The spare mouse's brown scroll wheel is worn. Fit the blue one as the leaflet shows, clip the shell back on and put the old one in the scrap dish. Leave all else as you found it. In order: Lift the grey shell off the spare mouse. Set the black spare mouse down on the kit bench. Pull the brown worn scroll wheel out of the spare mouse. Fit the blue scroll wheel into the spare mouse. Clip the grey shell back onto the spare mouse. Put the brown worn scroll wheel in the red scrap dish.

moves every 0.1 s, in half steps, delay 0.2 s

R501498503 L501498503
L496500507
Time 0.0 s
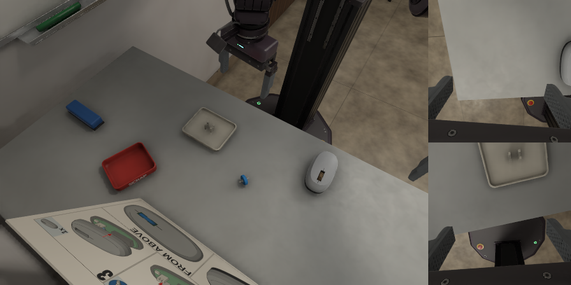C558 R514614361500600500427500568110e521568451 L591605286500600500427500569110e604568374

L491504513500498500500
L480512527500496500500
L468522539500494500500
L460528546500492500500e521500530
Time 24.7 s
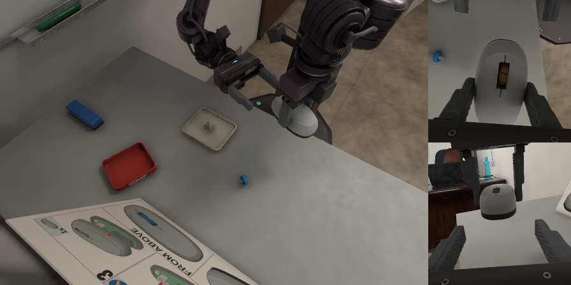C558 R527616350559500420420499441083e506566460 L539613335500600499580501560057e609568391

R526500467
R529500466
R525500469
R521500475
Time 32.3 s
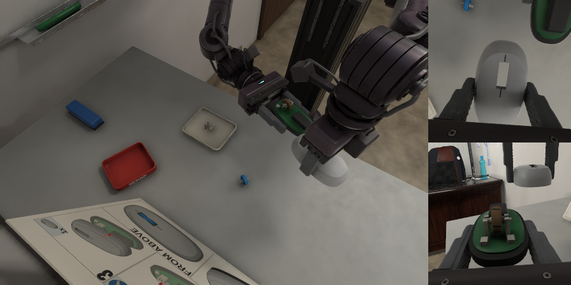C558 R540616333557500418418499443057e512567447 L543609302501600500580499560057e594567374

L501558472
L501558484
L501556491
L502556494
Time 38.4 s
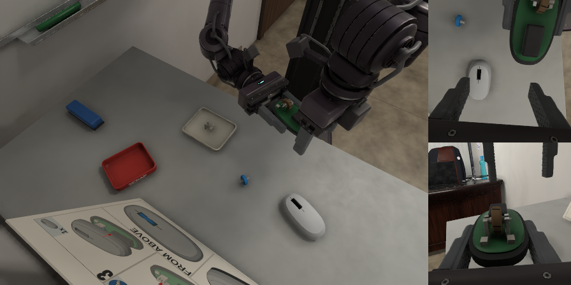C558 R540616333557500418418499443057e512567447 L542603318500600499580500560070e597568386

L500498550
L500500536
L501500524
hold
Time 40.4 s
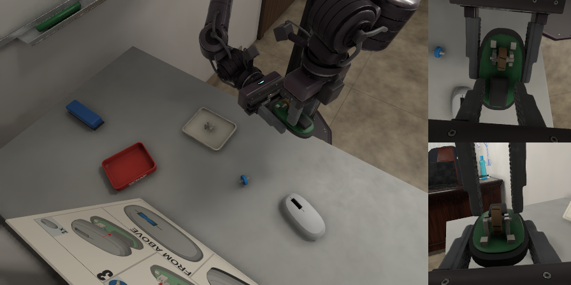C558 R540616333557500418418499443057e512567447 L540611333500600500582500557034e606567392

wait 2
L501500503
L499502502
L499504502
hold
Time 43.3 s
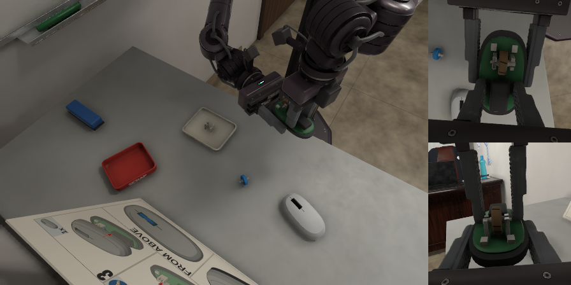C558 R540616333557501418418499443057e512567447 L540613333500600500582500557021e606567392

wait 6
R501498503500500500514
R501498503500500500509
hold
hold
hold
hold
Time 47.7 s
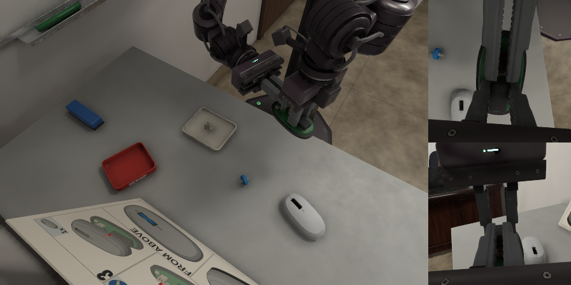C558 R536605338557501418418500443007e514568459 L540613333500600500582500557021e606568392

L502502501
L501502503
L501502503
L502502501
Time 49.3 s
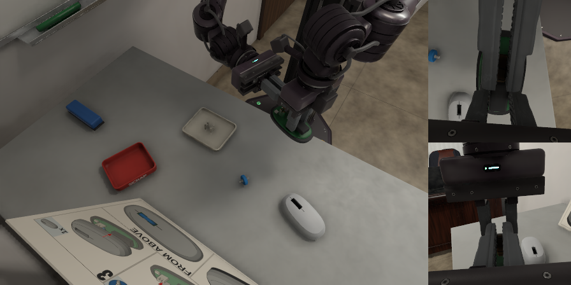C558 R536605338557501418418500443007e514568459 L540618333500600500582500557021e608568390

hold
hold
hold
R498498503 L502500501
R493498507502502501500 L503500499
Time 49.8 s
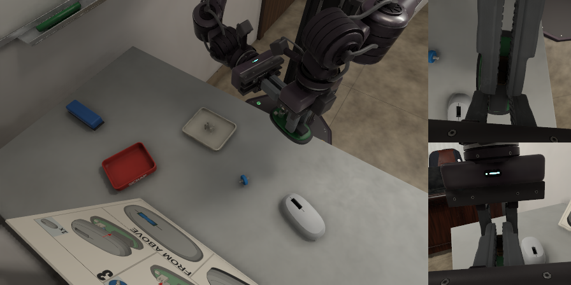C558 R536605338557501418418500443007e514568459 L540619333500600500582500557021e608568390

R488498511503506502500 L505502496
R484498518505510503500 L507504493
R475496524507512504500 L509504489499502502500
R468496527508514505500 L512506489
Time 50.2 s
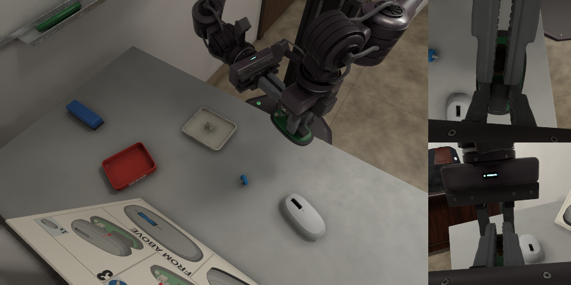C558 R533605340554504416416500446007e515568463 L541619332500600500582500557021e608568390

R465498528510518507500 L513510487500502500500
R460500529512520508500 L515512484
R461502527512520503500 L515512484500502500500
R463502524513520502500 L514512485
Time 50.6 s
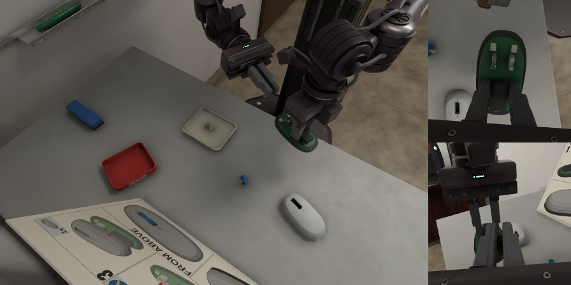C558 R525605346542513410409499458007e520567474 L544622328500600500583500556021e608568390

R464504522513520502500 L513512484
R464504522514520500500 L513512484500502500500
R462504521514520500500 L515514484
R462502521514520500500e528494516 L514514485500502500500
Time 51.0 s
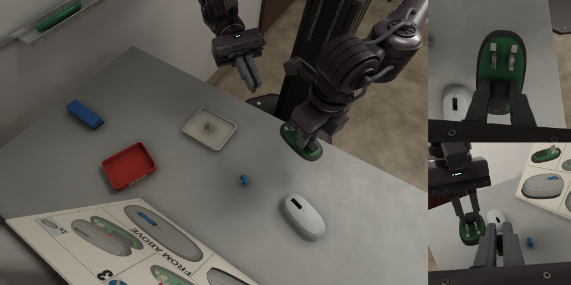C558 R516606351526525407404503474007e525565481 L547625324500600500584500555021e608568389

R464504519514518500500 L514514485
R462506518513520502500 L514516485499502502500
R461506515513520502500 L513516484
R461504515514520500500 L512516486500502500500
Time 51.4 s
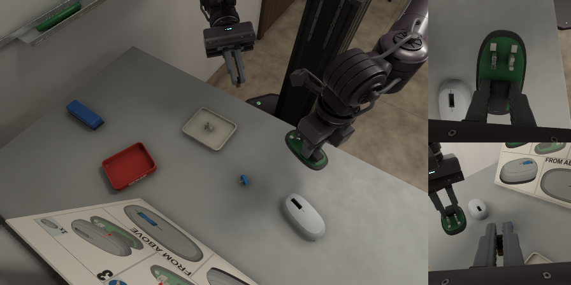C558 R507607355512535407401504489007e530563485 L550629321499600500584501553021e609568387

R462504514514520500500 L512516486
R462508514514520500500 L510518488500502500500
R461508513513520502500 L512518489
R462506511513520502500 L511518490500502500500
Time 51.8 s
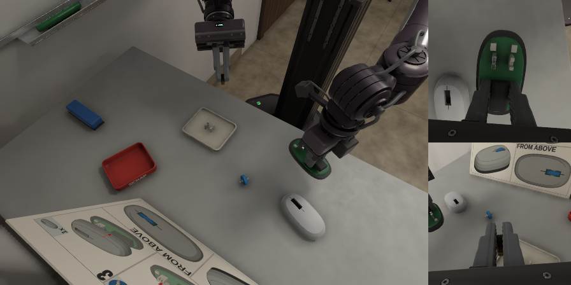C558 R499609358500544410400505502007e534562486 L552633318499600500585500552021e609568385

R464508508514520500500 L510520492500504500500
R464512508514520500500 L509520494
R465510506514518500500 L507520493
R466510504513518502500 L506520494
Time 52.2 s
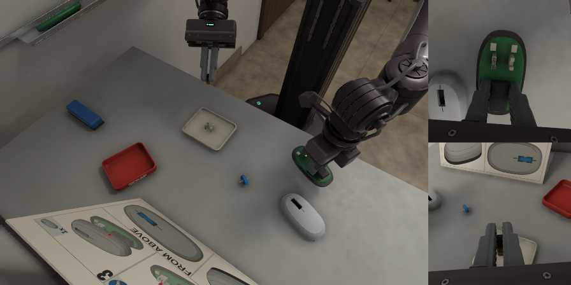C558 R490611360486554417402504519007e537562484 L554638315500600501586500551021e610568382

R467510503512518500500 L507520497
R473510501512516500500 L507518497
R477510502509514501500 L504514498
R484508502507510500500 L502510501
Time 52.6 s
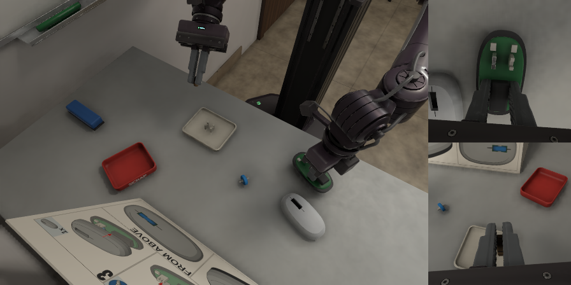C558 R483614360476562425405501532007e539563480 L555643314500600501586500551021e611568380

R489504502504506501500 L501506503
R493500500504504501500 L501502503
L502500501
L502500501
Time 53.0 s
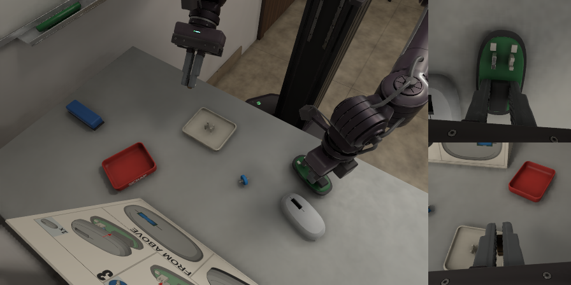C558 R481615359472564429407500536007e539564477 L555644314499600500586500551021e612568379

hold
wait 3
R499500504
hold
hold
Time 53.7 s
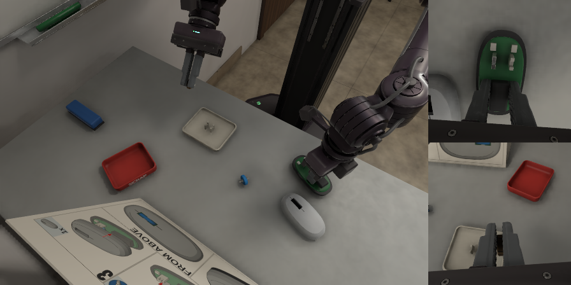C558 R481615360472564429407499536007e539564477 L555644314499600501586500551021e612568379

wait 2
L501502503
L501504503
L501504503
L500502500
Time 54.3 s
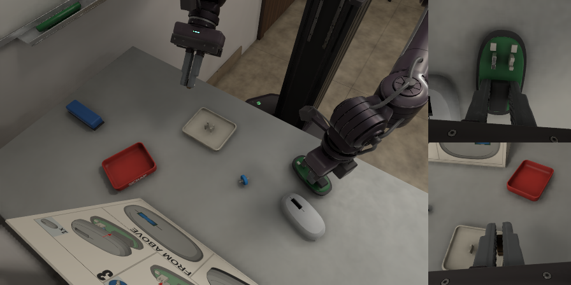C558 R481615360472564429407499536007e539564477 L555645314500600501586500551021e612568379

L500500500
L499500502
L501500503
L501500503
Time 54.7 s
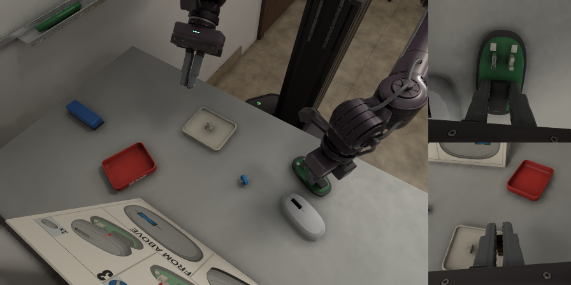C558 R481615360472564429407499536007e539564477 L555646314500600501586500551021e612568379

L501502503
hold
L502498501
hold
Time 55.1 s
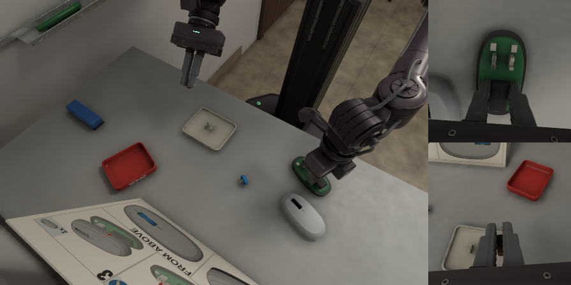C558 R481615360472564429407499536007e539564477 L555646314500600500586500551021e612568378

L499498502
hold
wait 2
L501498503499500502515
L502500501499500502511
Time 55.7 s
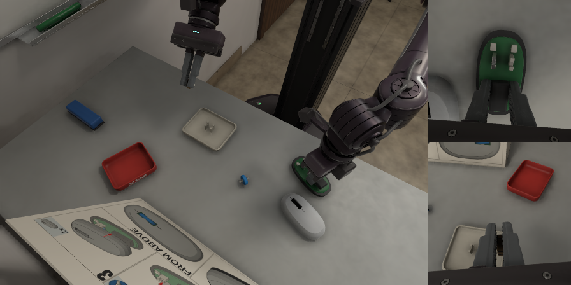C558 R481615360472564429407499536007e539564477 L555646314500600501586500551021e612568378

L502500501
hold
hold
hold
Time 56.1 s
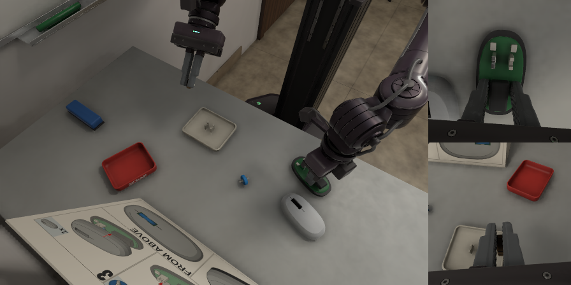C558 R481615360472564429407499536007e539564477 L555646314499600500586501551033e612568379

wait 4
L501492503
L501484503498500499500
L500472500499500497500
L496464499
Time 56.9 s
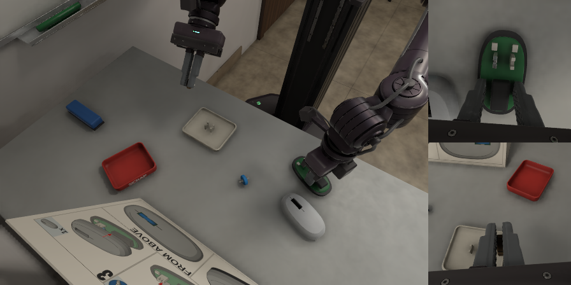C558 R481615360472564429407499536007e539564477 L555644314500600500586500551032e612568379

L484466499
L472476503500504500500
L457482503
L443484503500504500500
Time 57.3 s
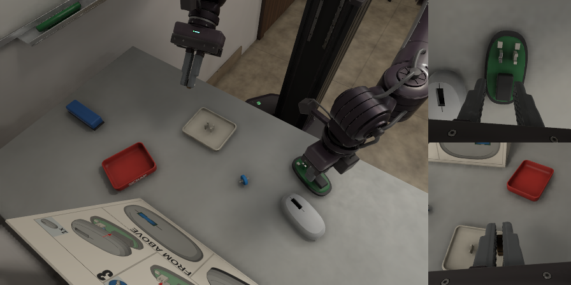C558 R481615360472564429407499536007e539564477 L552638314500600500587500550032e609568380

L436488503500504500500
L433492504500504500500
L438496503500504500500
L445498504500504500500
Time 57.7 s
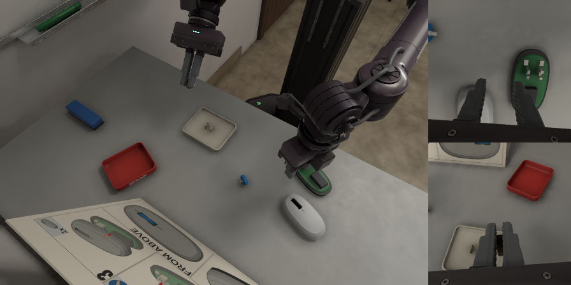C558 R480615360472564429407499536007e539564477 L538635314500600500588500547032e603568374

L446500506499504502500
L446502506499504502500
L446506506500504500500
L447510504500504500500
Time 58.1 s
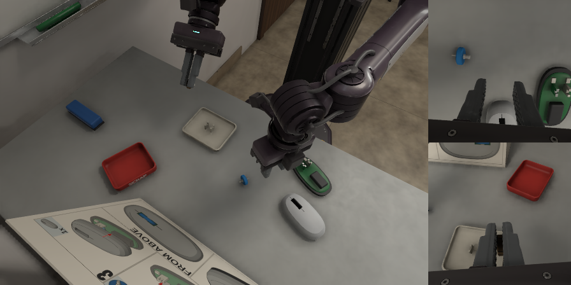C558 R481615360472564429407499536007e539564477 L524636315500600500590500544032e596567368

L452512504499504502500
L459512504499504502500
L473510504
L484506502
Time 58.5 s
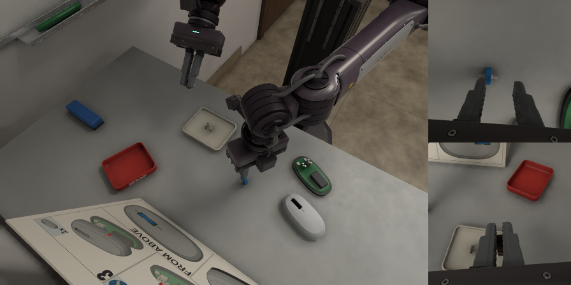C558 R480615360472564429407500536007e539564477 L515639315500600500591500542032e589564363

hold
hold
hold
hold
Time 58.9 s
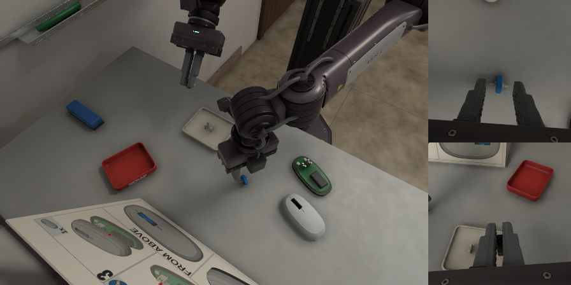C558 R480615360472564429407499536007e539564477 L513640315500600500591500541032e587564361

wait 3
L502502501500502500487
L502508501
L502510501
L503512499
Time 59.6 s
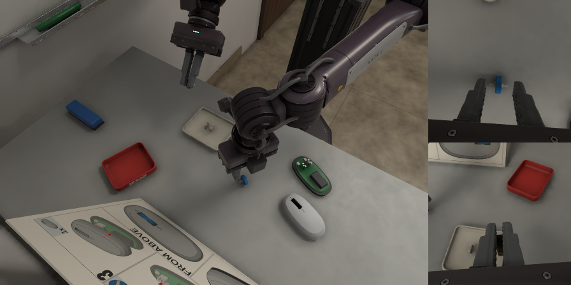C558 R480615360472564429407499536007e539564477 L513641315500600500591500541032e587564361

L503512499500502500500
L500512500
L500508500
L502506501
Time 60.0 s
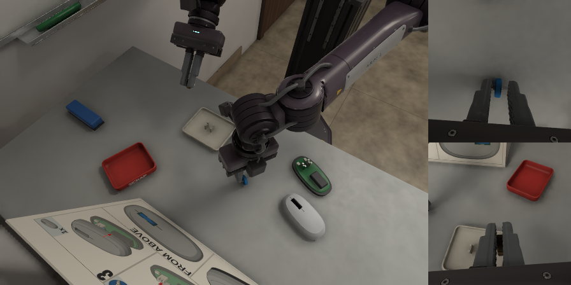C558 R480615360472564429407499536007e539564477 L513644315500600500592500540019e586563360

hold
hold
hold
L499498502500502500481
hold
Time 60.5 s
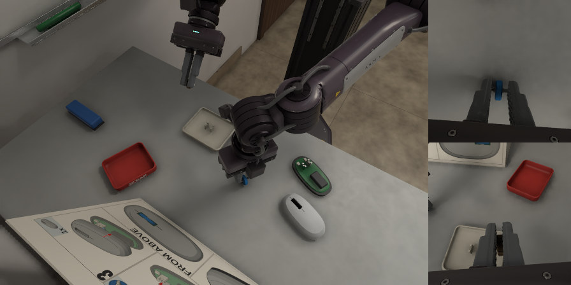C558 R480615360472564429407499536007e539564477 L513645315500600500592500540019e586563360

hold
hold
hold
hold
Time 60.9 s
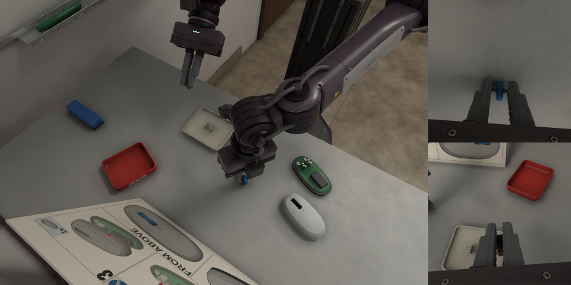C558 R480615360472564429407500536007e539564477 L513645315500600500592500539008e586563359

hold
L503492502
L503484502
L508472503
L514466504500498500500
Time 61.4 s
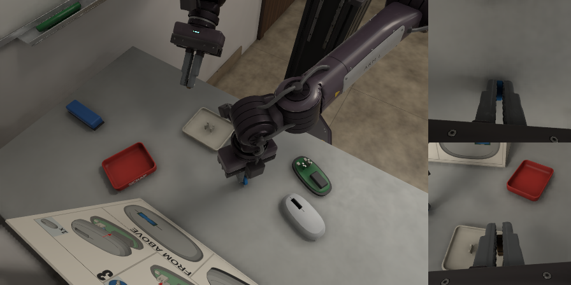C558 R480615360472564429407500536007e539564477 L513644315500600500592500539007e586563360

L524470506500496500500
L537476510500494500500
L549480513500494500500
L558484514500494500500
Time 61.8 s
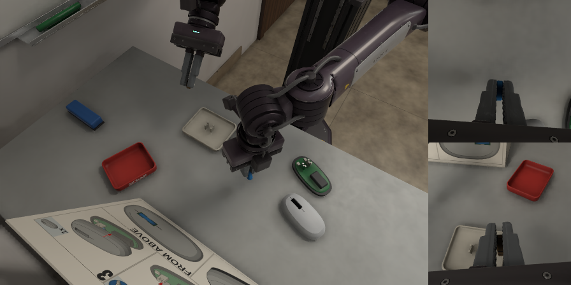C558 R480615360472564429407500536007e539564477 L518637316500600500591500542007e591566365

L561488513500494500500
L561492513500494500500
L558496514
L554500512501496498500
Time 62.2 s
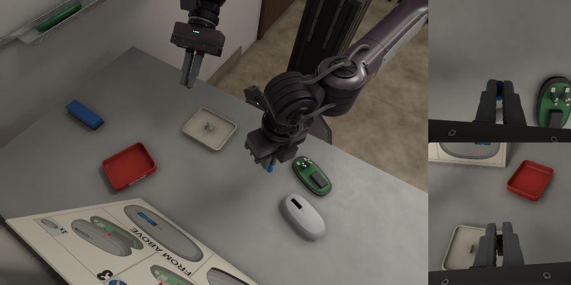C558 R481615360472564429407499536007e539564477 L531634319499600500589501546007e601568373

L553504511501494498500
L552506512500494500500
L550508511500496500500
L544508510500496500500
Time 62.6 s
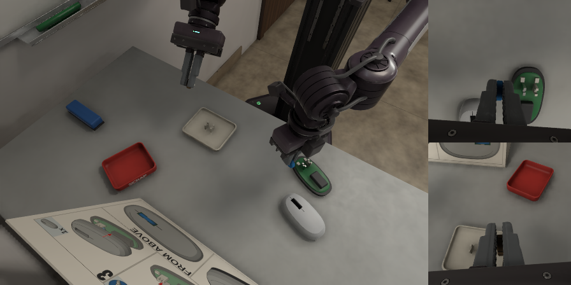C558 R480615360472564429407499536007e539564477 L541635321500600500587500549007e608568380

L532508506
L518506505498498499500
L511502502
L503500502500500500500
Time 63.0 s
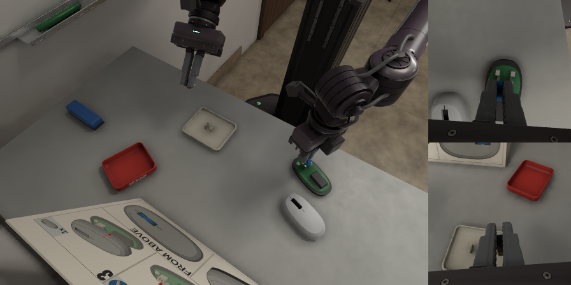C558 R481615360472564429407499536007e539564477 L550637323500600500586500551007e613568383

hold
hold
L502500501
L502502501
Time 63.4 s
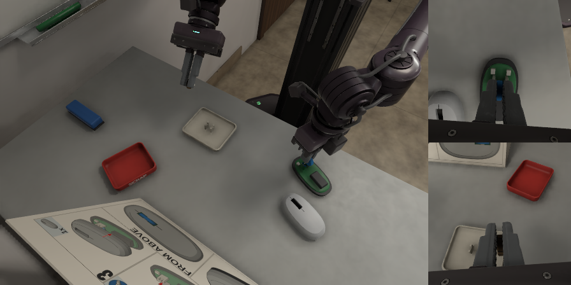C558 R480615360472564429407499536007e539564477 L550637323500600500586500551007e613568384

L501504503
L499506504
L499506504
L501504503
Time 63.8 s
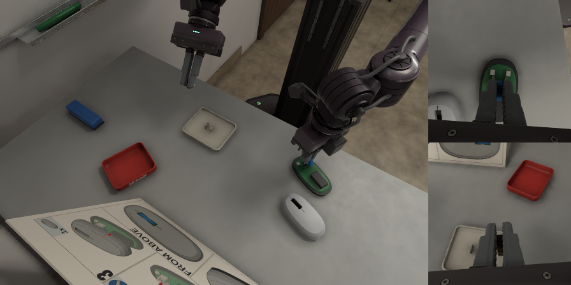C558 R481615360472564429407499536007e539564477 L550638323500600500586500551007e613568383

L501502503
L501502503500502500500
hold
L502498501
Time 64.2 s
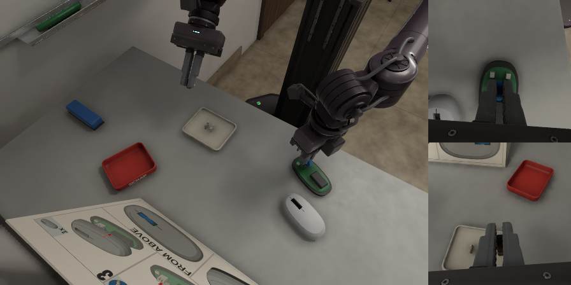C558 R481615360472564429407499536007e539564477 L550639324500600500586500551007e614568383

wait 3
L502500501
hold
L502502501500498500500
hold
hold
